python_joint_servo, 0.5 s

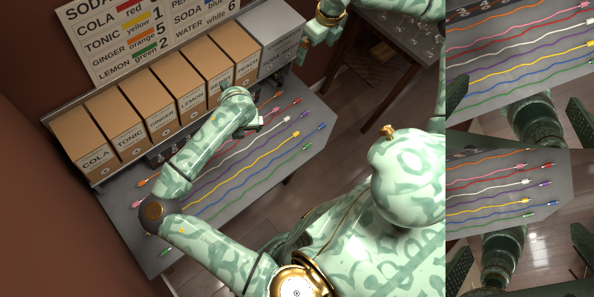R joints 127 43 -111 92 -103 114 -172, 464 -252 458, 0 0 -100, 0 -100 0, 110. L joints 86 26 -76 106 117 -110 82, 441 43 347, 15 -18 -97, -53 -84 8, 110. Torso joints 478. Base. Camera 105 371 1212, 33 -27 -90, -61 -79 2
right.servo_j([2.208, 0.758, -1.930, 1.612, -1.802, 1.989, -3.010])
right.gripper.move(0.110)
left.servo_j([1.508, 0.448, -1.319, 1.842, 2.045, -1.926, 1.433])
left.gripper.move(0.110)
torso.move(0.478)
base.move(0.000, 0.000, 0.000)

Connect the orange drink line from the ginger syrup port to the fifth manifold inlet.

right.servo_j([2.206, 0.758, -1.930, 1.613, -1.802, 1.987, -3.008])
left.servo_j([0.996, 0.411, -0.951, 1.997, 1.550, -1.897, 1.326])
